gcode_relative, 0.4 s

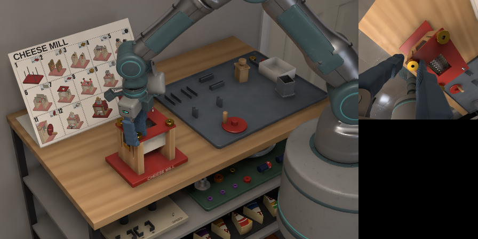R 394 419 154, 5 -10 -99, 54 -83 11, 34. Base. Camera -759 1073 1165, 67 -45 -59, -56 -83 1

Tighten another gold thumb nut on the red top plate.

G91 G1 X-0.4 Y-0.1 Z-0.2 A-0.1 B0.1 C-0.3 S26.0
